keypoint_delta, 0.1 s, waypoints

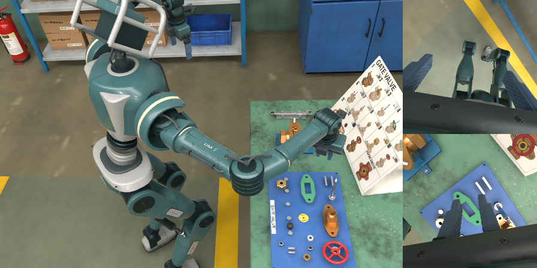R 306 1045 866, 11 97 22, 88 0 -47, 26. L -165 909 1329, 0 100 0, 53 0 -85, 110. Base. Camera 1196, -7 72 69, 100 9 0

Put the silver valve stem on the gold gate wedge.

R510492486490503487493503493 L500500500 B500500500
